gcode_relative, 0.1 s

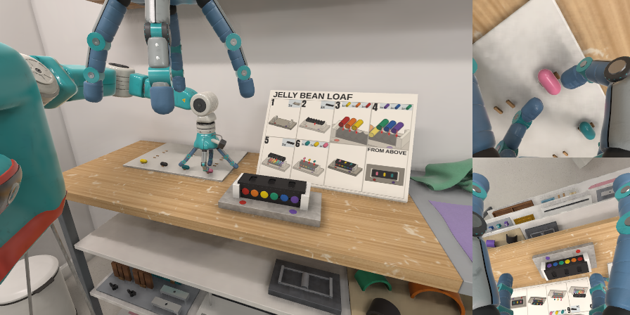R 354 -3 327, 0 0 -100, 0 100 0, 126, tips 0 -73 123, 72 0 123, 0 72 123, -72 0 123. L 390 485 25, 0 0 -100, -26 -97 0, 27, tips 0 20 111, 94 0 110, 0 -20 111, -94 0 110. Base. Camera 381 -248 348, 13 92 -37, 99 -14 -1

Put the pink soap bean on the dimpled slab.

T2 G91 G1 X0.0 Y0.5 Z-3.6 A0.0 B0.0 C0.0 S27.2
